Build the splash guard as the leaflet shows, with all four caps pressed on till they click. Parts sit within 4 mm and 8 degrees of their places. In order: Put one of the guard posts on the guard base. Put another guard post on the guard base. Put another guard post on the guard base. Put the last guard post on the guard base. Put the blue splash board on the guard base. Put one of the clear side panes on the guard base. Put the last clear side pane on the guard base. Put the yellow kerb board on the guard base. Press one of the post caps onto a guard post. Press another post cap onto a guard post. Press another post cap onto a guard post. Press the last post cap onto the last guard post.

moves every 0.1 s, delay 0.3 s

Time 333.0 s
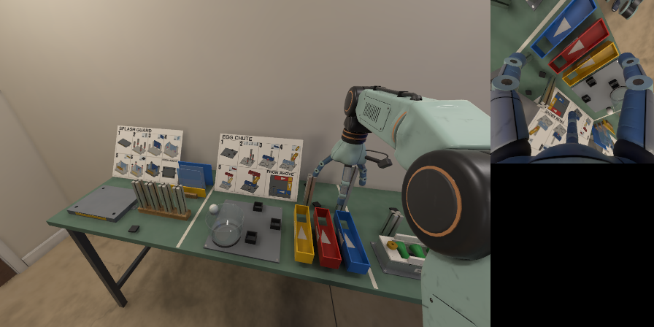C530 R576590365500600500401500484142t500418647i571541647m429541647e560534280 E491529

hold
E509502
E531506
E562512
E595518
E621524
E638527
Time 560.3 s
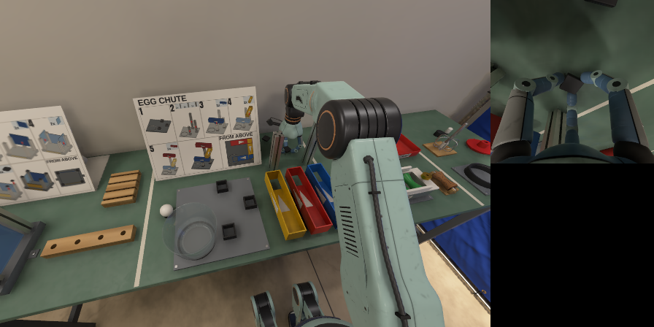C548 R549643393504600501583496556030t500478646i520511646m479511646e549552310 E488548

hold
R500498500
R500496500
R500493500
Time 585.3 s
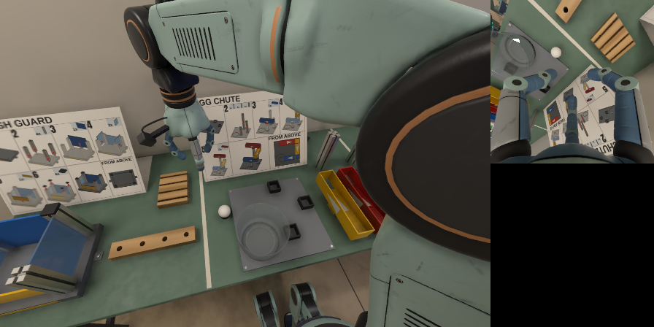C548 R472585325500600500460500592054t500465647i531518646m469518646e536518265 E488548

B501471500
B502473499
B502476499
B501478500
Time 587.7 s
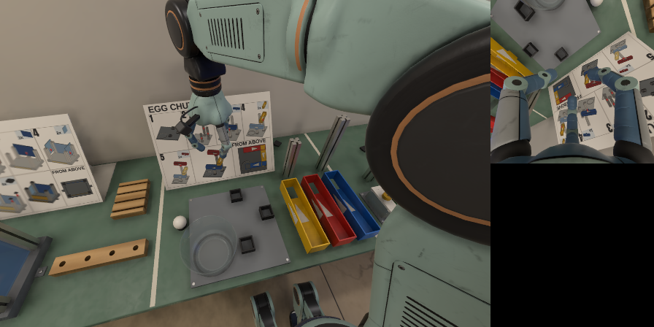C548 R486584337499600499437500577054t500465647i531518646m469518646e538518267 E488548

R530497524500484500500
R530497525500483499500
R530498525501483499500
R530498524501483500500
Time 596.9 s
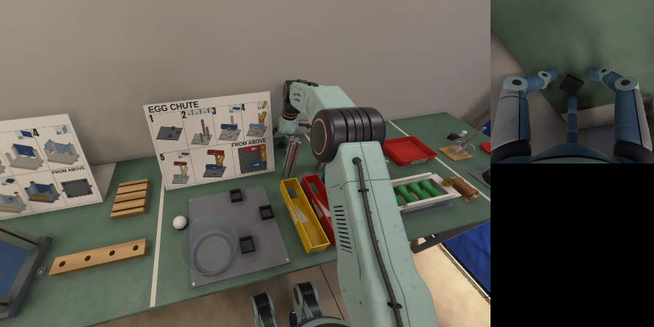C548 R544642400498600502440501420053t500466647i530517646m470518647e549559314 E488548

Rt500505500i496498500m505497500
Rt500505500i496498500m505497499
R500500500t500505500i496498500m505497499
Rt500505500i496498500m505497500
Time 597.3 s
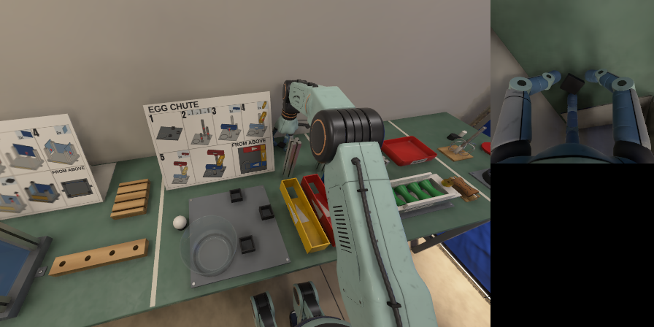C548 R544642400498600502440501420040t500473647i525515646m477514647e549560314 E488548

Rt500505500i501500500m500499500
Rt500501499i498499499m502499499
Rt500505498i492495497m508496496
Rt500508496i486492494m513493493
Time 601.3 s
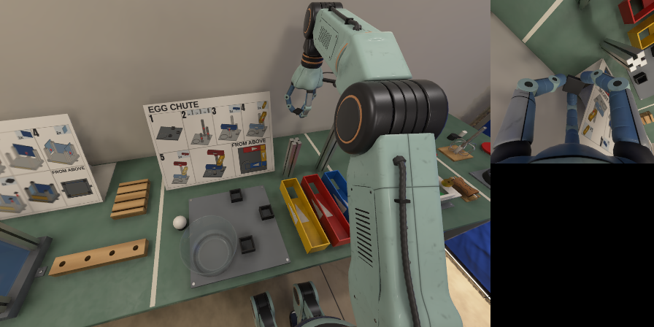C548 R549589386500600500415500448028t500481645i522511646m480511646e551540300 E488548

R477495476500518500500t500502499
R477495475500518500500
R477495476500517500500
R476496477499517500500i487498495
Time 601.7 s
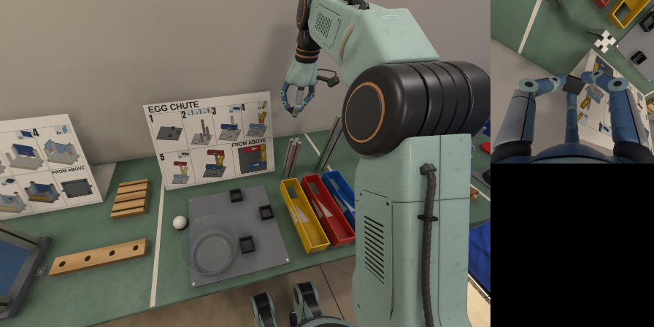C548 R540584376500600500404500473028t500481645i521512646m480511646e548531290 E488548

R477496478499518501500
R478496477500518501500t500501500
R478496475500518500500
R478497474499518500500
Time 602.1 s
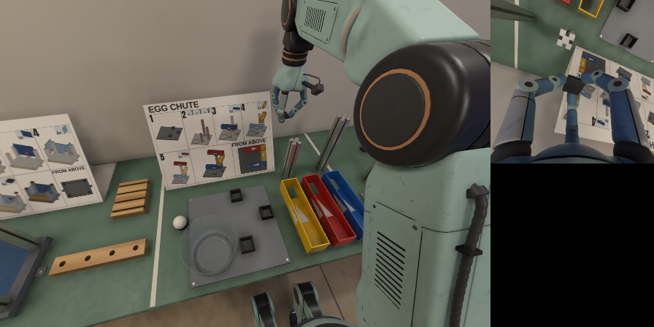C548 R530583366500600500400500500028t500481645i521512646m480511646e545524281 E488548

R480498475500518500500i487498496
R481499475500518501500
R481501474500518501500
R481502473500518500500i486498495
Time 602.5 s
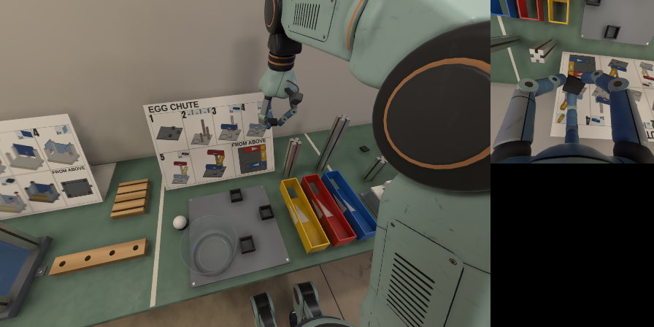C548 R521581355501600501404500527028t500481646i521512646m480511646e544519271 E488548

R482502473500517500500
R482502473500518501500m514498495
R482503473500518501500i487498495
R481504474500518501500
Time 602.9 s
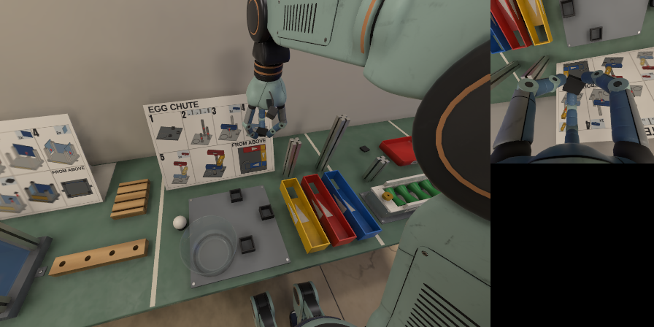C548 R513582344501600501414500552028t500481646i521513646m480511646e545515263 E488548

R481504473500518500500
R482502474500517500500
R481502474500518501500
R481502475500518501500
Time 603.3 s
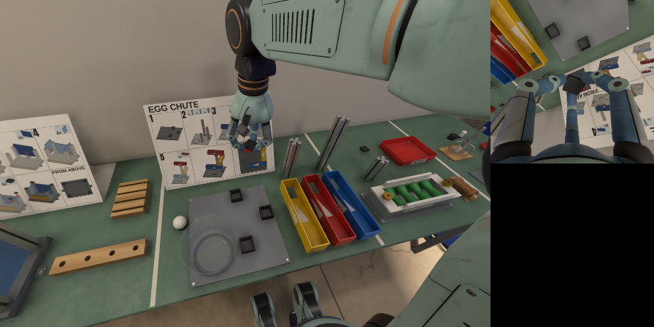C548 R504584332501600502432499573028t500481646i521513646m480511646e547513256 E488548

R482503476500518501500
R482503475500518501500
R481503474500518500500
R481503474500517500500
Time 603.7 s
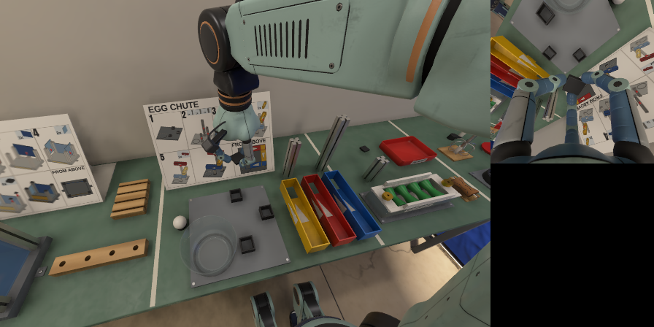C548 R496585321501600503454498589028t500481646i521513646m480511646e549512251 E488548

R485502479500514501500
R490501485500510501500
R495500492500505500500
R498500498500502500500
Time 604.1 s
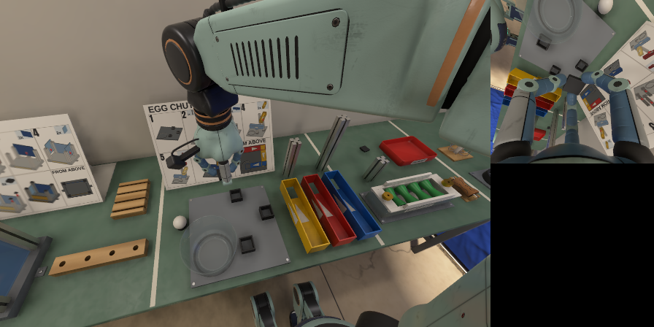C548 R488586310501600503477497597028t500481646i521513646m480511646e551511250 E488548

hold
hold
hold
B500501500
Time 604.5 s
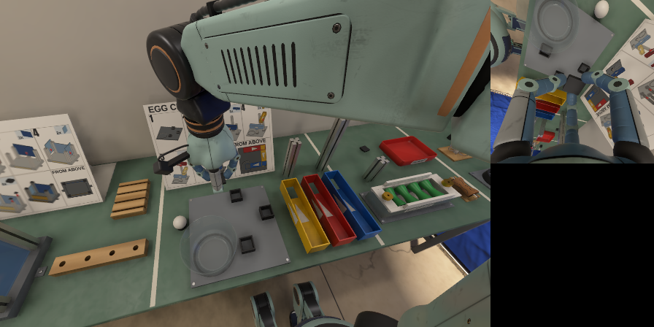C548 R487586308501600504482497598028t500481646i521513646m480511646e551511249 E488548

B499504500
B499507500
B499509500
B498511500
B497514500
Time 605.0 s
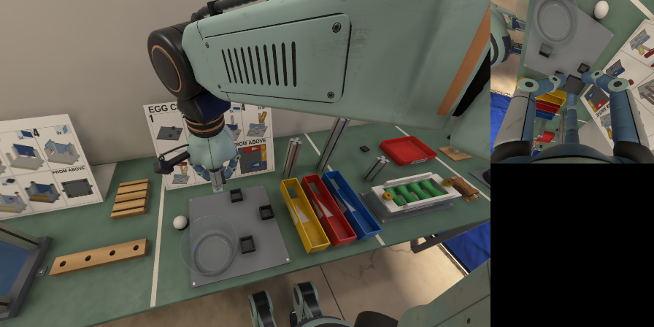C548 R487586308501600504482497598028t500481646i521513646m480511646e550511249 E488548

B497516501
B497519501
Rm514498494 B496521500
B495522500
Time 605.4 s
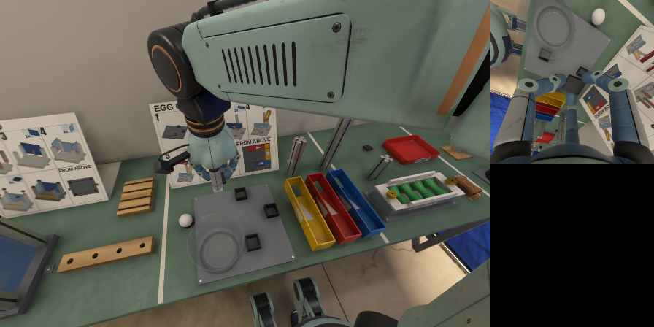C548 R487586308501600504482497598028t500481646i521513646m480511646e550511249 E488548

R500500499 B495524501
B495527501
B495529500
B495531500
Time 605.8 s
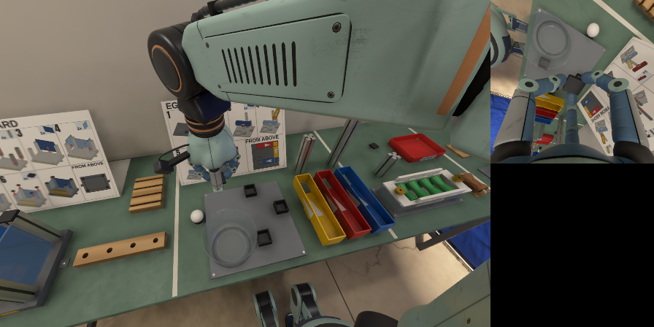C548 R487586308501600504482497598028t500481646i522513646m480510646e550511249 E488548

B494532501
B494534501
B494535501
B493536501
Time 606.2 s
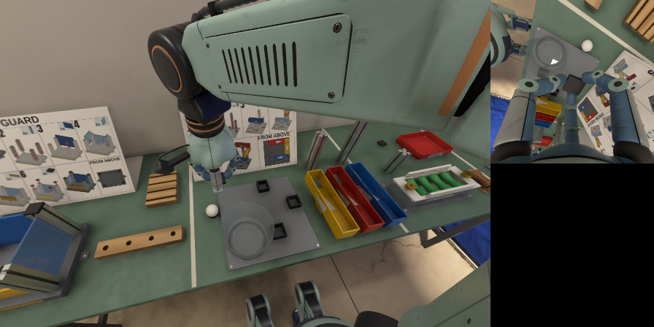C548 R487586308501600504482497598028t500481646i522513646m480510646e549511249 E488548

B493536500
B493538500
B493538501
B493540501
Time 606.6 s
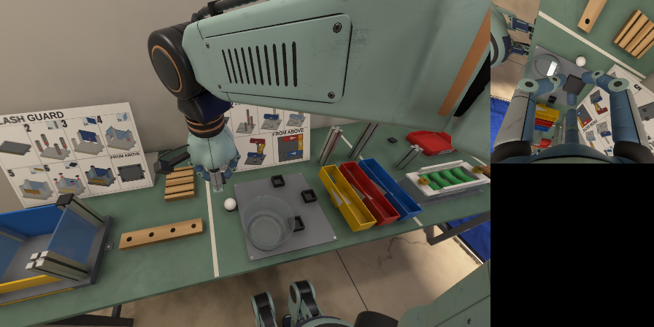C548 R487586308501600504482497598028t500481646i522513646m480510646e549511248 E488548

B492540501
Rt500500499 B492540501
B493540501
B493539501
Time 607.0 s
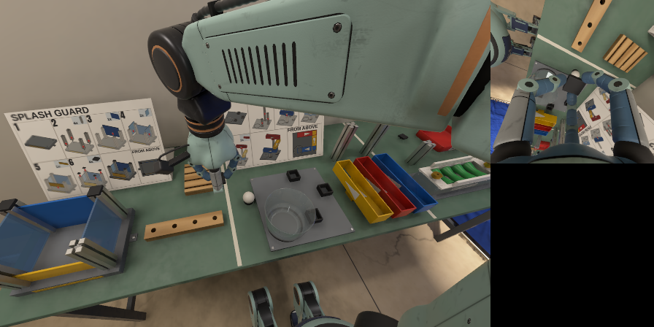C548 R487586308501600504482497598028t500481646i522513646m480510646e549511248 E488548

B493539501
Rt500505498i490494496m510495496 B493539500
B493538500
Rm511496496 B493537501
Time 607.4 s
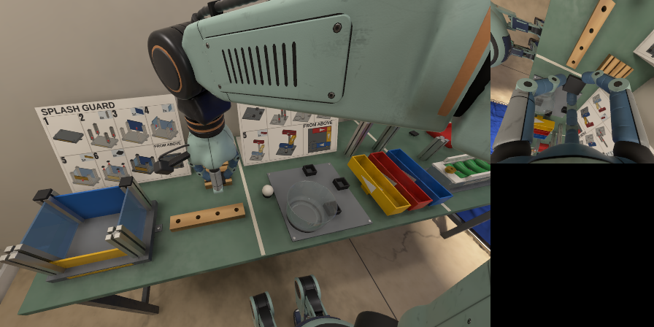C548 R487586308501600504482497598028t500481645i522513646m481510646e549511248 E488548

Ri489495496 B493536501
B493535501
Ri489496496 B494535501
Rm511497496 B494533501
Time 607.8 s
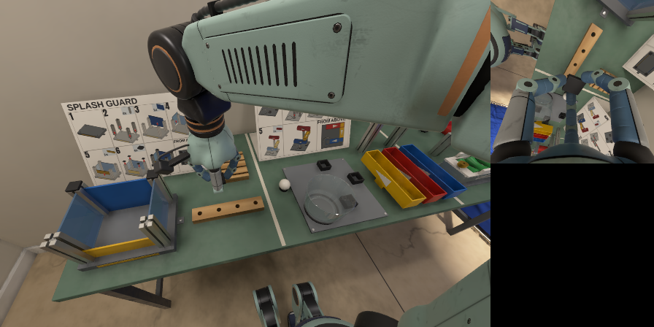C548 R487586308501600504482497598027t500482645i522512646m480509646e550511249 E488548

B494531500
B495529500
B495527500
Rm512498496 B495525501
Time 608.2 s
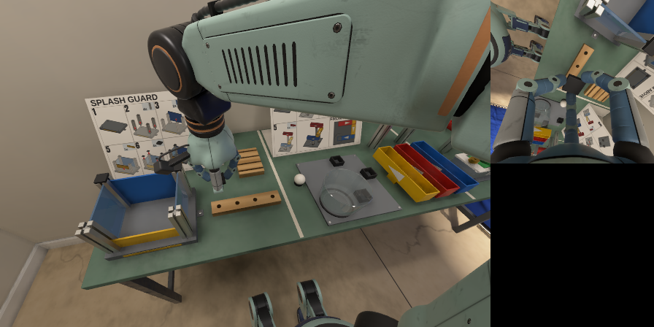C548 R487586308501600504482497598027t500482645i522512646m480509646e550511249 E488548

Ri488496496 B496523501
B496522501
B496520500
Rt500504499m512497495 B497517500
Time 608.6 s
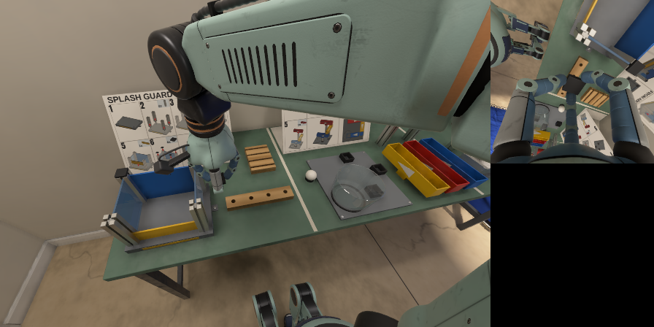C548 R487586308501600504482497598027t500482645i522512646m481509646e550511249 E488548

Ri488496495 B498514500
B498512500
B498510500
B498507500
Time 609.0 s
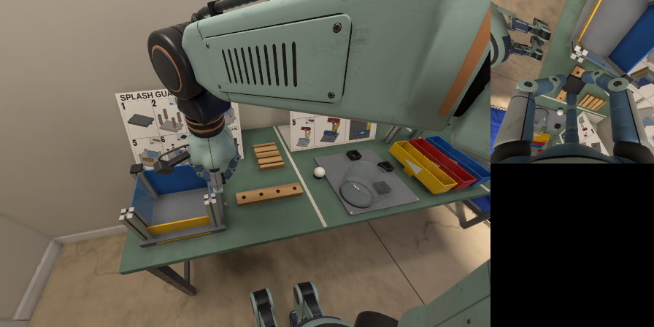C548 R487586308501600504482497598027t500482645i522512646m481510646e551511249 E488548

Ri488497495 B499504500
hold
hold
Rm512498495
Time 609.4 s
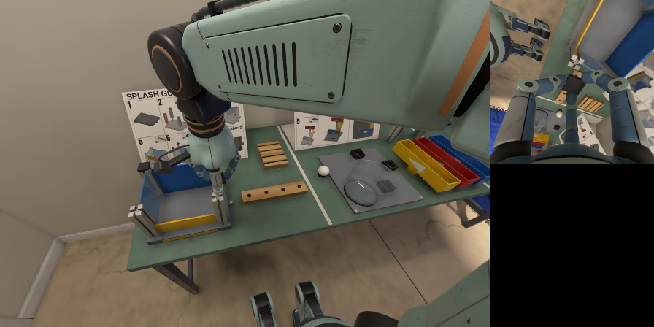C548 R487586308501600504482497598027t500482645i522512646m481509646e551511249 E488548

Ri488496496
hold
hold
R499505500500501500500m513498495
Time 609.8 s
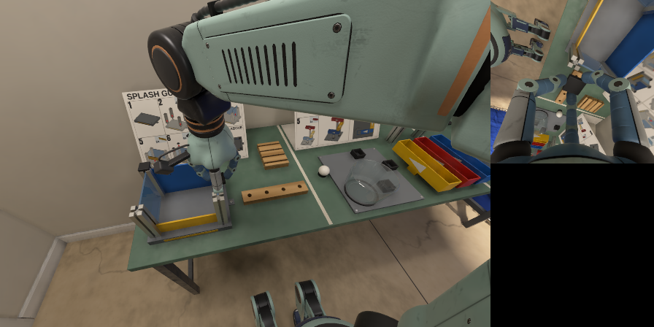C548 R487586308501600504482497598027t500482645i522513646m480510646e551511249 E488548

R498511500
R496516500500502500500i487496495
R495519500500503500500m512498495
R496522500
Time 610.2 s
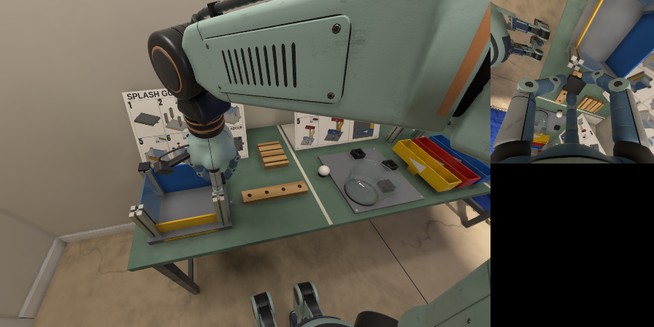C548 R487588308501600504483497598027t500482645i522513646m481510646e550511250 E488548

R497521500500501500500
R498516500500501500500t500502499
R499511500
R500506500
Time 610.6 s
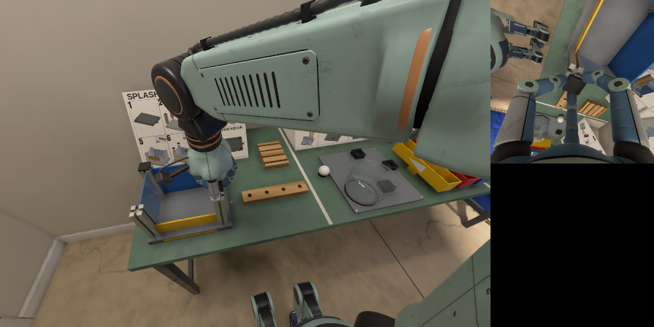C548 R485596308502600503486497599027t500482645i522513646m481510646e548512252 E488548

R500503500
hold
hold
hold
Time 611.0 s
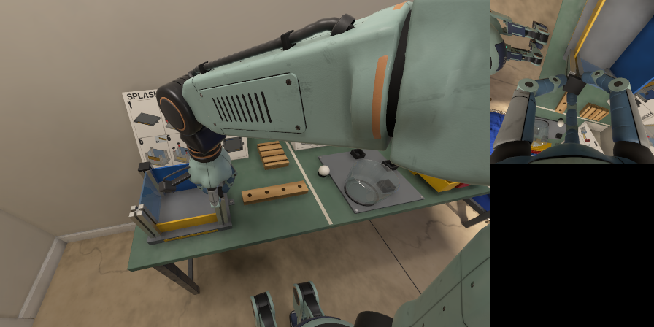C548 R485600308502600503486497599027t500482645i522513646m481510646e547512253 E488548

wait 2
R501501501i487497495
R502503501
hold
R500502500
hold
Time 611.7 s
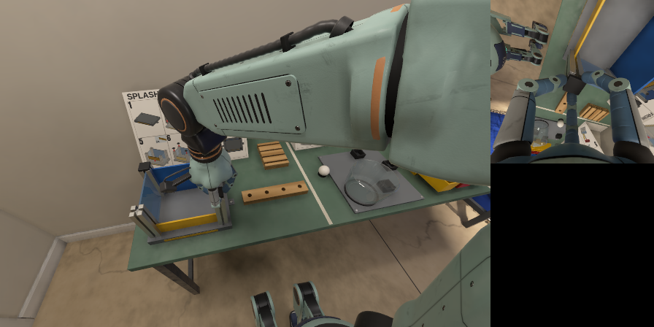C548 R485601308502600503486497599027t500482645i522513646m481510646e547512253 E488548

R500502500
R500503500
R500504500
R500503501
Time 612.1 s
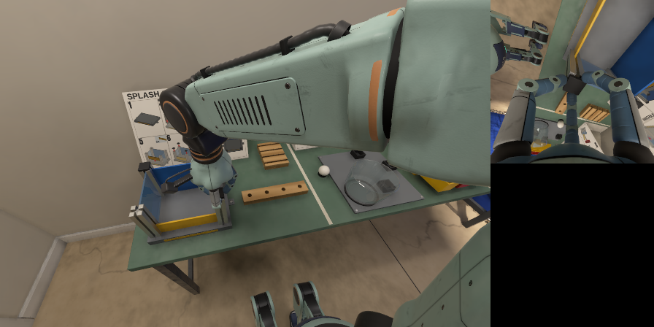C548 R485602308502600503486497599027t500482645i522513646m481510646e547512253 E488548

R500502501
Ri488497496
hold
hold
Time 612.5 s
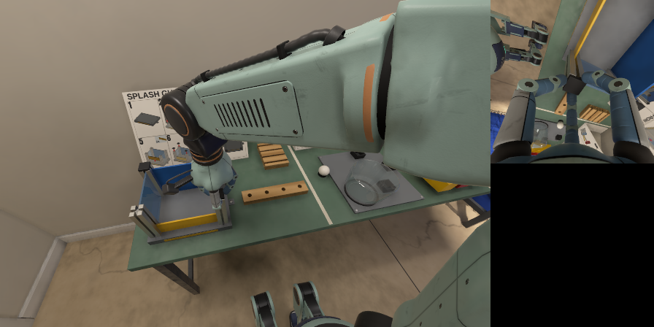C548 R485603309502600503486497599027t500482645i522513646m481510646e547512253 E488548

R500502500t500507497i481494492m519495492
R500503500t500511495i477491489m523493489
R501503500i476491489m524493488
R501504500i476491489
R500505500
R500506500
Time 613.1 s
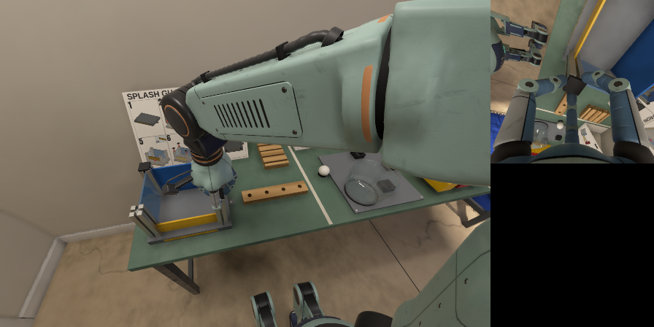C548 R485603309502600504486497599026t500484644i521513646m481510646e547512253 E488548

R500507500i477492490
R500508500
hold
R500509501t500510495i480488490m520489490
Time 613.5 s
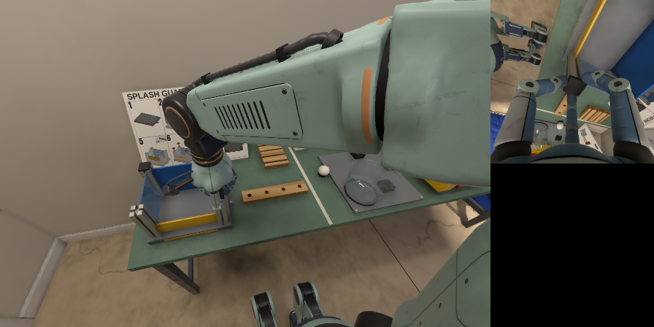C548 R485604309501600504486496599025t500484644i521513645m481510645e547512253 E488548

hold
hold
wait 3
R500507500t500509496i482491492m518492491
R500506500t500508496i484492493m517493492
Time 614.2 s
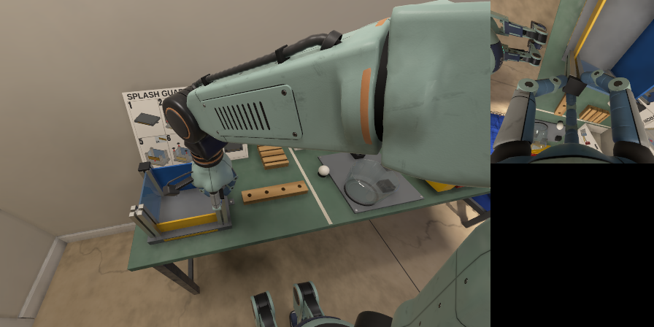C548 R485604309501600504486496599025t500483644i521511645m481509645e546512253 E488548

R500505500t500507497i485492494m515493493
R500502500t500507497i485493494m514494494
R500500500t500506498i486493495
R500499500
R500497500m513495495
R500495500i486494494
R500495500i487494495
